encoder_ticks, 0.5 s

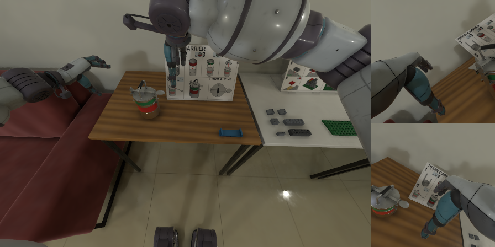R joints 119 26 -77 117 55 -102 88, 675 61 287, 3 1 -100, 100 -8 3, 119, tips 22 -14 152, 30 130 153, 6 130 155. L joints 38 83 -17 115 40 -16 42, 741 441 193, 55 -16 -82, -79 22 -57, 119, tips 22 14 151, 29 -128 154, 5 -130 155. Torso joints 379. Base. Head 3 54. Camera 227 4 559, 59 3 -81, 5 -100 0
3405,2340,1174,3382,2669,883,3050,119,22,-14,152,30,130,153,6,130,155,2483,2997,1860,3351,2508,1868,2527,119,22,14,151,29,-128,154,5,-130,155,379,0,0,2048,2081,2662

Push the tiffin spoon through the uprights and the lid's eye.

done
